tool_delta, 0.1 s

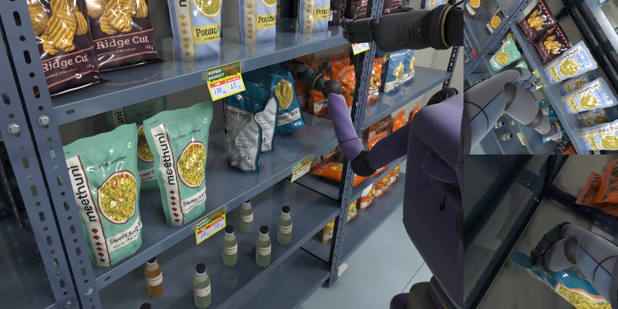R 201 344 1400, -96 -29 7, 8 -2 100, 0, tips 17 29 107, 26 43 106, 7 43 107. L 258 95 703, -5 2 100, 95 -31 5, 83, tips 17 11 104, 26 -92 107, 7 -92 107. Camera 1547, 0 46 89, 100 1 0

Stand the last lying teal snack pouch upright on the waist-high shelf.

R491494493502507491500t503533484i500482488m500489494 L500500500
